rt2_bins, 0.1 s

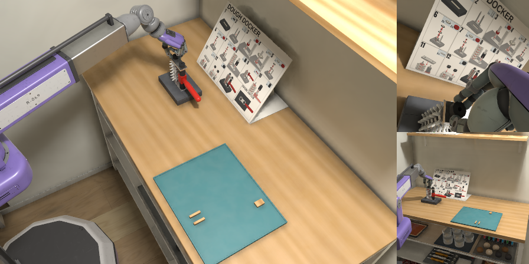R 823 -31 162, -1 0 -100, 77 -64 0, 17, tips 14 31 122, 23 63 123, 6 63 123, -8 28 65, -17 31 57. Base. Camera 27 -942 1172, 45 44 -78, 70 -71 0

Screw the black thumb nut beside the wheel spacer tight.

0 128 128 128 128 127 99 249 128 128 128 128 128 128 128 128 128 128 128 128 128 128 128 128 128 128
